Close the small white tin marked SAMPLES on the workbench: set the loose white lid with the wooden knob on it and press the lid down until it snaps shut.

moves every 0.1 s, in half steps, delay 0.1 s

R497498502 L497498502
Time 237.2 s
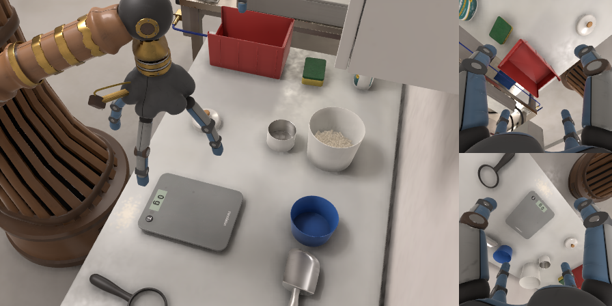C552 R468674403500600500529500596195t500390679i609500679m500609679r391500679e367632395 L516670534500600500471500404196t500610679i610500679m500390679r390500679e445637602

R501500514500504500500t500505500i495500500m500495500r505500500e508494501
R504502532500512497500e510488497
R509502553500518497500t500510500i490500500m500490500r510500500e514482495
R513500570500520497500t500510500i489500500m500489500r511500500e521476494
R516502588502522496500t500509500i489500500m500489500r511500500e526470495
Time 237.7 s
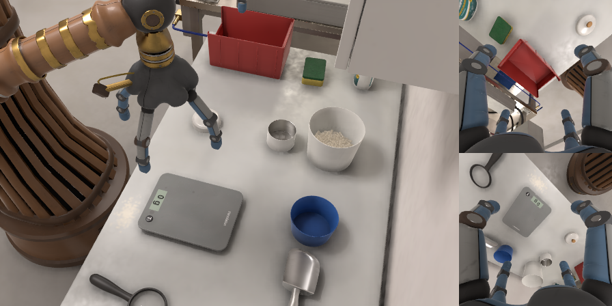C552 R470675414502600500541499591178t500401679i599500679m500599679r401500679e369629394 L516670534500600500471500404196t500610679i610500679m500390679r390500679e445637602

R516502592502522496500t500506500i489500500m500489500r511500500e531478505
R518504594502524496500t500505500i489500500m500489500r511500500e535500524
R519506596504524495500t500506500i489500500m500489500r511500500e539516539
R520506597504524495500t500507500i489500500m500489500r511500500e539520543
R520504597502524496500t500508500i489500500m500489500r511500500
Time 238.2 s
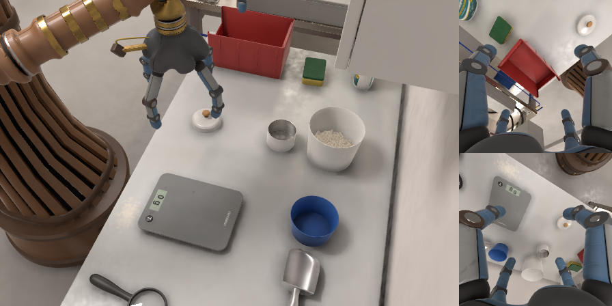C552 R476677439506600501561496579151t500411679i582500679m500582679r418500679e378630400 L516670534500600500471500404196t500610679i610500679m500390679r390500679e445637602

R519508596501526494500t500508500i489500500m500489500r511500500
R518516594501526494500t500509500i489500500m500489500r511500500
R514520589502524496500t500509500i489500500m500489500r511500500
R514518582502522496500t500509500i488500500m500488500r512500500e532514546
R513518570501522494500t500509500i488500500m500488500r512500500e525512541
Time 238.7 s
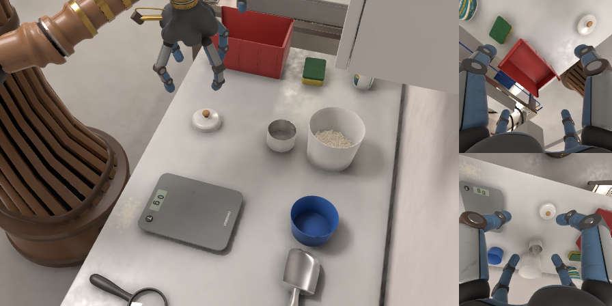C552 R482681464509600500578493562121t500425679i566500679m500566679r434500679e387636413 L516670534500600500471500404196t500610679i610500679m500390679r390500679e445637602

R510518557501522494500t500510500i488500500m500488500r512500500e520514537
R507514542504520495500t500511500i487500500m500487500r513500500
R504508529502518496500t500512500i487500500m500487500r513500500 L497498500
R500504517500512497500t500512500i494500500m500494500r506500500
R498500504500504497500t500513500i495500500m500495500r505500500
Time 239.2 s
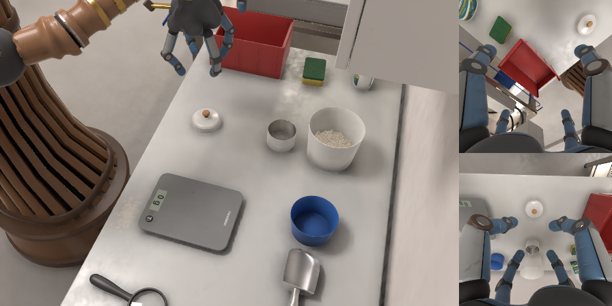C552 R484685475512599499588490547087t500442679i548500679m500548679r452500679e390639421 L516670535500600500471500404196t500610679i610500679m500390679r390500679e445637602

R497498500i498500499m500498499r502500499
Rt500507498i486500496m500486496r514500496
Rt500503500i499500500m500499500r501500500
Rt500506498i493500498m500493498r507500498
Rt500514496i486500495m500486495r514500495
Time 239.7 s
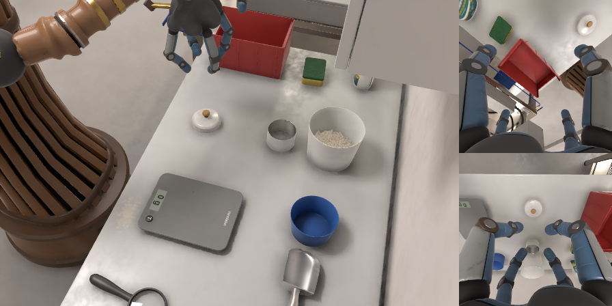C552 R484685475513599499587489547069t500453679i541500678m500541678r459500678e390639421 L516670534500600500471500404196t500610679i610500679m500390679r390500679e445637602

R494498499t500501500i504500501m500504501r496500501
hold
Rt500493503
R497498500
hold
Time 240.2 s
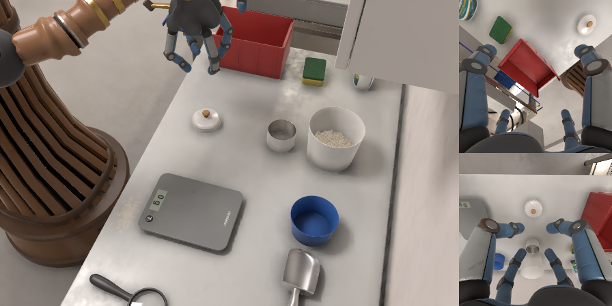C552 R484685475513599499587489547071t500454679i545500679m500545679r455500679e389640420 L516670534500600500471500404196t500610679i610500679m500390679r390500679e445637602

L497500500
R497506500e504504502 L497508500e504504495
R497520500e504518502 L497520500e504518495
R497536500e504532502 L497534500e505530496
R498546501e502540503 L498544501e502538496
R498548501e502542503 L498548501e499540496
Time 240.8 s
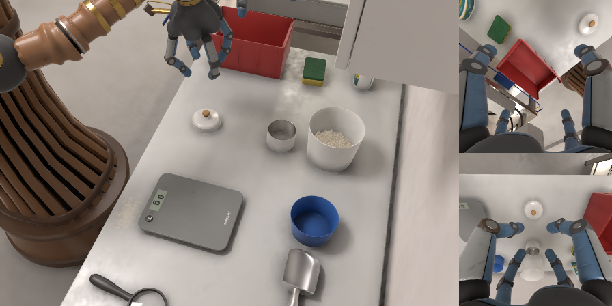C552 R484691475513599499587489547071t500454679i545500679m500545679r455500679e389646421 L516676534500600500471500404196t500610679i610500679m500390679r390500679e445644602

R496542501e502540503 L497542500e502538496
R496540501e504540502 L496540501e502536496
R497538500e504538502 L496538501e504536495
R497536500e507536502 L497536500e504536495
R497536500e507536502 L499536498e506534495
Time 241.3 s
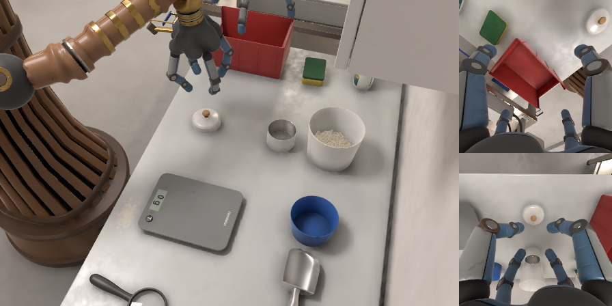C552 R484703475513599499587489547071t500454679i545500679m500545679r455500679e389658421 L516688535500600500471500404196t500610679i610500679m500390679r390500679e445655602

R497540500e505538504 L497538500e505536496
R497540500e505538504 L497540500e502538496
R497536500e507536502 L497536500e504536495
R498524501e508532501 L497524500e508530497
R498510501e508518501 L497510500e508514497
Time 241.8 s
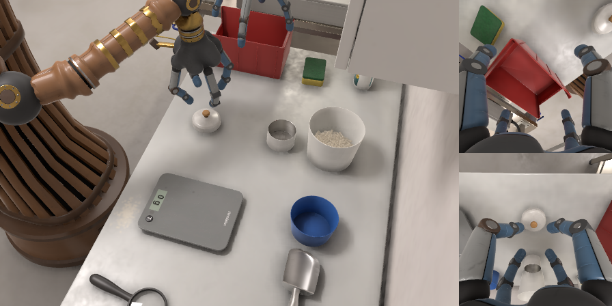C552 R484714475513599499587489547071t500454679i545500679m500545679r455500679e389669421 L516699534500600500471500404196t500610679i610500679m500390679r390500679e445666602

hold
hold
hold
hold
R498512497t500502500i498500500m500498500r502500500
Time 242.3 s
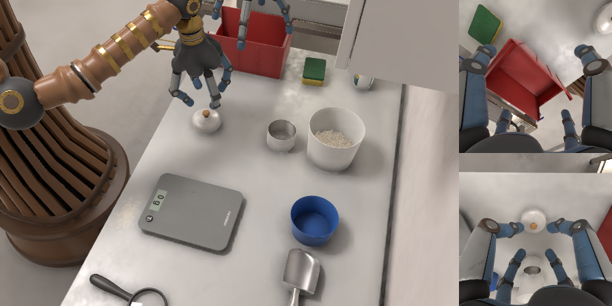C552 R484715475513599499587489547071t500454679i545500679m500545679r455500679e390669420 L516700534500600500471500404196t500610679i610500679m500390679r390500679e445666602

R496526495t500508500i493500500m500493500r507500500
R496536495t500505500i496500500m500496500r504500500
R498540497t500504498i494500498m500494498r506500498
R496538498t500502500i498500500m500498500r502500500
R496536498t500507500i493500500m500493500r507500500
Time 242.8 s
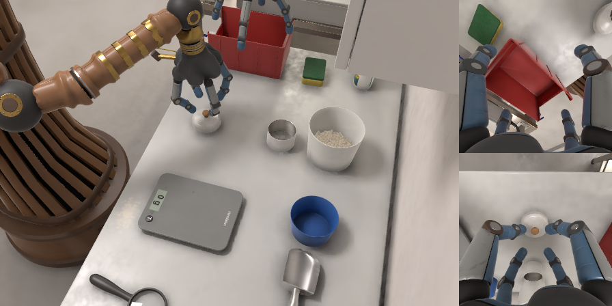C552 R484723474513599499587489547059t500461678i540500678m500540678r461500678e387673422 L516700534500600500471500404196t500610679i610500679m500390679r390500679e445666602

R497530500t500510501i490500501m500490501r510500501
R497524500t500511500i489500500m500489500r511500500
R497516502t500502499i498500499m500498499r502500499
R497510502t500506498i492500497m500492497r508500497
R497504500t500503500i496500500m500496500r504500500
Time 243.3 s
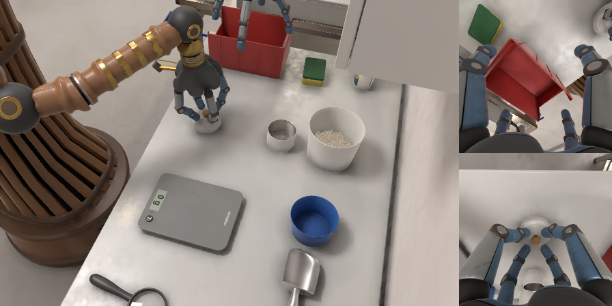C552 R484730474513599499587489547040t500471678i530500678m500530678r470500678e385676423 L516700534500600500471500404196t500610679i610500679m500390679r390500679e445666602

Rt500503499i495500499m500495499r505500499
Rt500506497i491500496m500491496r509500496
Rt500502501i499500501m500498501r501500501
Ri500500502r500500502
Rt500500502i501500503m500501503r498500503
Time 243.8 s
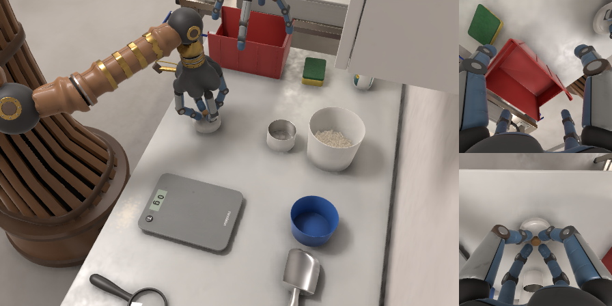C552 R484731474513599499587489547025t500477677i523500677m500522677r477500677e385676423 L516700534500600500471500404196t500610679i610500679m500390679r390500679e445666602

Rt500504501i497500501m500497501r503500501
Ri496500500m500495500r504500500
Rt500505500i495500500m500495500r505500500
Rt500506500i494500500m500495500r505500500
Rt500506499i494500500m500499500r505500500
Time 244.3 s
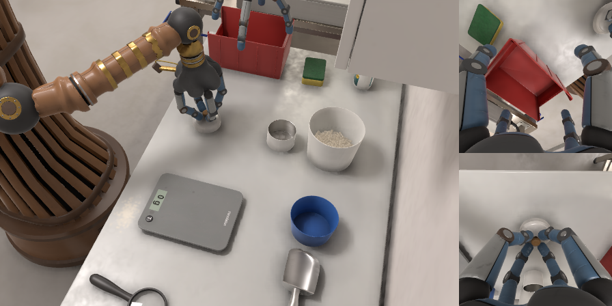C552 R484731474513599499587489547019t500481680i521500680m500520680r480500679e385676423 L516700534500600500471500404196t500610679i610500679m500390679r390500679e445666602

Rt500507499i493500499m500500499r505500500
Rt500504499i492500499r500500499
Rt500502499i491500498
Ri490500498
Ri490500497
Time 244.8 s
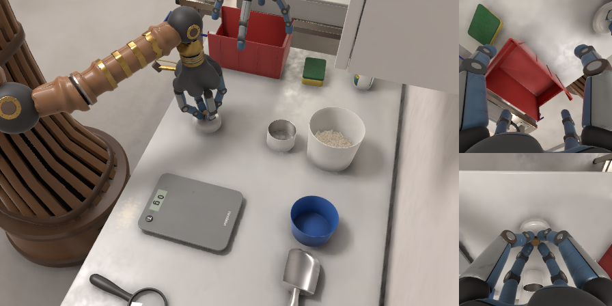C552 R484730474513599499587489547017t500483680i516500681m500520679r480500679e385675423 L516700534500600500471500404196t500610679i610500679m500390679r390500679e445666602

Rt500506497i492500496m500495498r506500497
R499502498t500511495i487500492m500488494r514500493
Rt500515492i481500488m500482490r521500489
R499500498
Ri481499488
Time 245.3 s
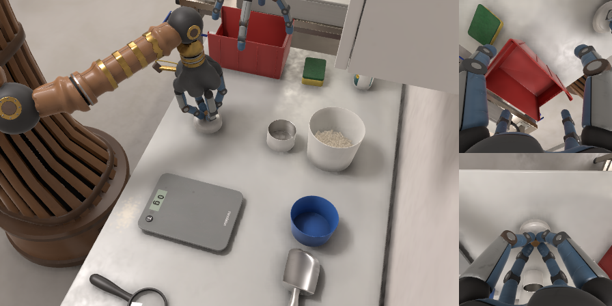C552 R484730474513599499587489547014t500486679i515501680m500519678r481501679e385675423 L516700534500600500471500404196t500610679i610500679m500390679r390500679e445666602

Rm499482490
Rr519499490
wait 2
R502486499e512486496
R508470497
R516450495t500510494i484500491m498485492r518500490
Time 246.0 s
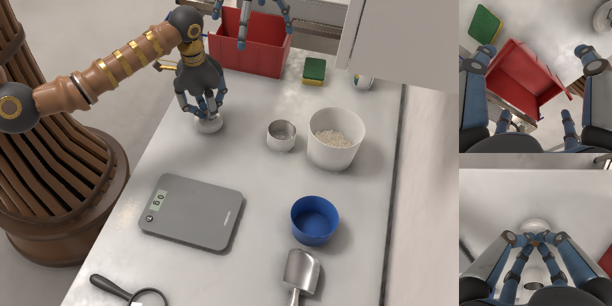C552 R485728474513599499587489547014t500486679i514501680m500519678r480500679e386673422 L516700534500600500471500404196t500610679i610500679m500390679r390500679e445666602

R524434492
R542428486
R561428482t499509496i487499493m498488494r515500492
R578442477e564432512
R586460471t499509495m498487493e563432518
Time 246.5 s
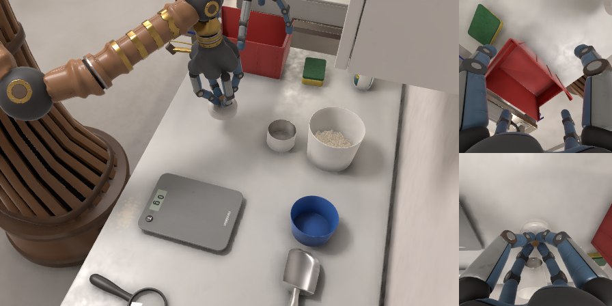C552 R497711470513599499587489547008t500488678i511501678m499516677r485500677e396664422 L516700534500600500471500404196t500610679i610500679m500390679r390500679e445666602

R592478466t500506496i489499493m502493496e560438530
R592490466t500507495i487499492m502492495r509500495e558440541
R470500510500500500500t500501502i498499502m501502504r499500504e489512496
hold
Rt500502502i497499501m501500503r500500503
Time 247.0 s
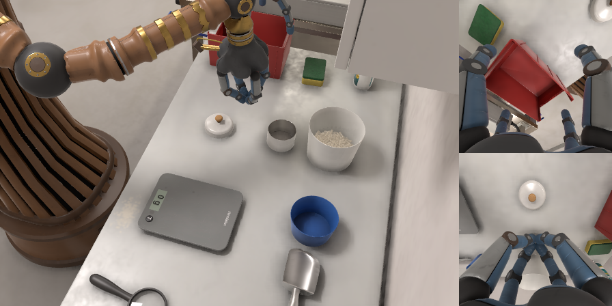C552 R507708467512599499587490547007t500489679i511501680m499515679r487500679e404655424 L516700535499600500471500404196t500610679i610500679m500390679r390500679e445667602

Rt500506499i495499498m501496500r505500500
Ri495499498m501494499r506500499
R496504501t500497498i503499498m501499499r499499499
R484508502t500490500i508498498m501505499r493499499
R471514504t500499498i500499498m500498499r500499499
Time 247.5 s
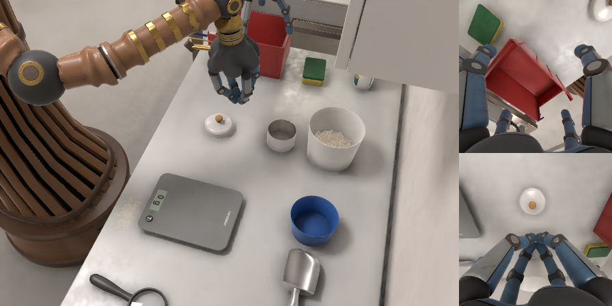C552 R505709467512599499587490547008t500486680i513501679m500514679r486500679e403656424 L516700534500600500471500404196t500610679i610500679m500390679r390500679e445666602

R459522505t500496500i504499500m500503500r496500500
R455528506499500498500t500494499i508500500m500507500r493500500
R458528507t500486500i514500500m500514500r486500500
R466522505t500483500i518500500m500518500r482500500
R478514504t500482500i519500500m500519500r481500500
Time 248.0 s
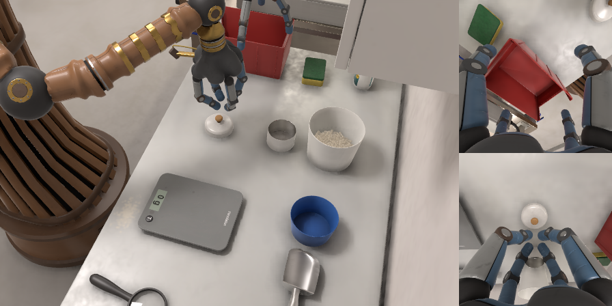C552 R495716469513599499587489547034t500472679i526500678m500526679r474500679e395665422 L516700534500600500471500404196t500610679i610500679m500390679r390500679e445667602

R484508502500502500500t500482500i520500500m500519500r481500500
Rm500514500r486500500
hold
hold
hold
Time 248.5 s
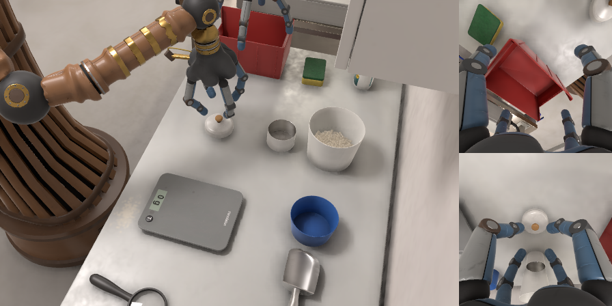C552 R493717469513599499588489547071t500455679i545500679m500545678r455500679e393666422 L516700534500600500471500404196t500610679i610500679m500390679r390500679e445666602

R497514500t500505499i497500500m500497500r504500500
R497532500t500509499i493500500m500493500r507500500
R496544501t500512500i489500500m500489500r512500500e496510505
R496546501t500511500i489500500m500489500r512500500
R497538500t500511500i488500500m500488500r512500500
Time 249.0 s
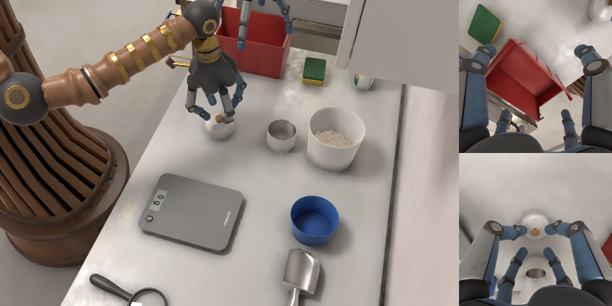C552 R493726469513599499588490547050t500466679i536500679m500536679r465500679e392669422 L516700534500600500471500404196t500610679i610500679m500390679r390500679e445667602

R500530500t500505500i490500500m500490500r505500500
R497522500t500504500i495500500m500495500r505500500
R496514501t500500501i499500500m500499500r501500500
Rt500504499i495500498m500495498r507500498
R497500500t500508496i489500495m500489494r513500494
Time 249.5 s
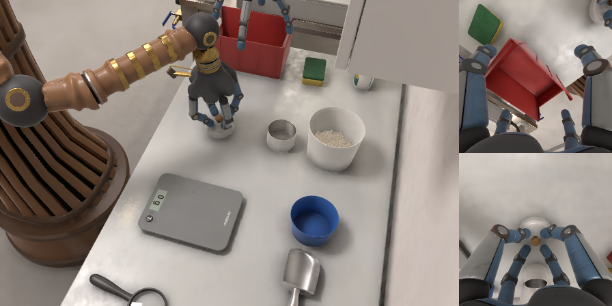C552 R493731469513599499588489547036t500473679i528500679m500528679r472500679e391671424 L516700534500600500471500404196t500610679i610500679m500390679r390500679e445667602

Rt500511495i485500493m500485493r516500493
Rt500507496i490500495m500491495r510500495
Rt500502499i497500499m500497499r503500499
Rt500502499i496500498m500496498r504500498
Rt500501500i497500498m500497499r503500498
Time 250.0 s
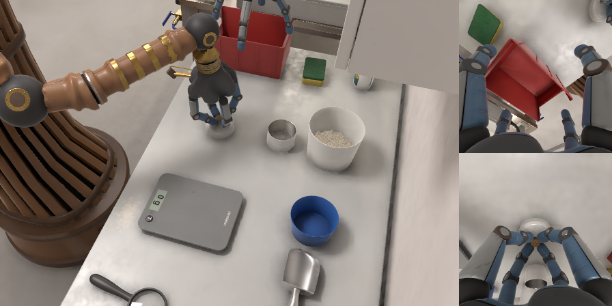C552 R493731469513599499588489547018t500481675i519500674m500518674r482500674e391671424 L516700534500600500471500404196t500610679i610500679m500390679r390500679e445667602

hold
Ri497501499
R497496500i496501499r504501499
R502484499t500502500
R508468497
R513446498m500496499r505500498
R521428494i495500498
R540420487e547442500
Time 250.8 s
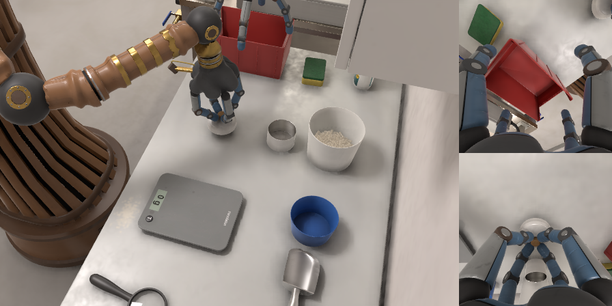C552 R496723469513599499588489547017t500481676i518500675m500518675r482500675e395666423 L516700534500600500471500404196t500610679i610500679m500390679r390500679e445667602

R561426482t500502499m500496498e559430509
R581444475i495501497m500495497r505501497e566428525
R593468471m500496498e567430540
R595486470m500495498e565432551
R588494472t500504498i493501496m500494497r507501496
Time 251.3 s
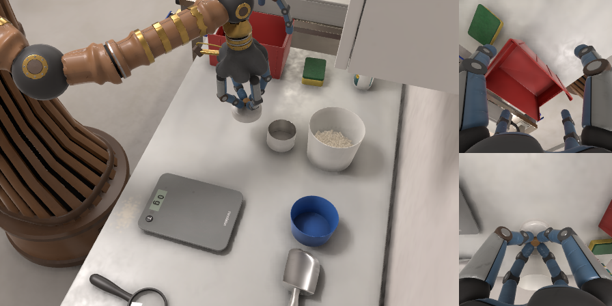C552 R517709462512599499588490547017t500481676i518500675m500518675r482500675e411647430 L516700534500600500471500404196t500610679i610500679m500390679r390500679e445666602

R575496477t500505497i491501495m500492495r509500495
R558498481m500491495
R542498486t500505497
R527498490r509501495
R512500493
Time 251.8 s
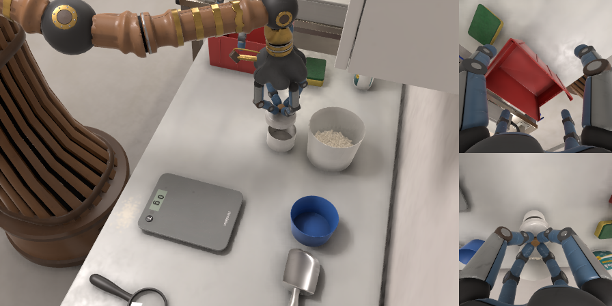C552 R535708458512599499588490547015t500482676i517500675m500517675r483500675e422634445 L516700535500600500471500404196t500610679i610500679m500390679r390500679e445667602

hold
Rt500503499i494501497m499494497r506501497
Rt500501499i496501498m499497498r504501498
hold
hold
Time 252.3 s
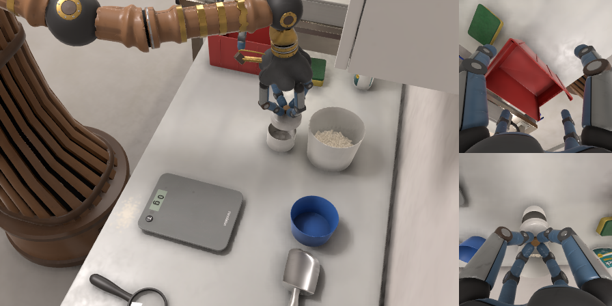C552 R536709457513599499588489547017t500481676i518500675m500518675r483500675e422634445 L516700534500600500471500404196t500610679i610500679m500390679r390500679e445667602

hold
R493498500
hold
Ri496500498
hold
